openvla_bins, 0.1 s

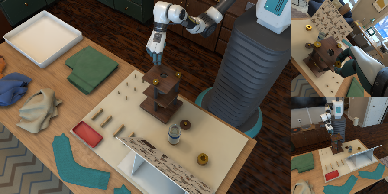R 64 -179 1193, 3 56 83, -32 79 -52, 20, tips 16 28 125, 23 63 125, 7 63 126, -10 43 56, -22 42 51. Base. Camera 1199, -3 -56 -83

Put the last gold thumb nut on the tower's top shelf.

128 128 128 128 128 128 14 128 128 128 128 128 128 128 128 128 128 128 128 128 128 128 128 128 128
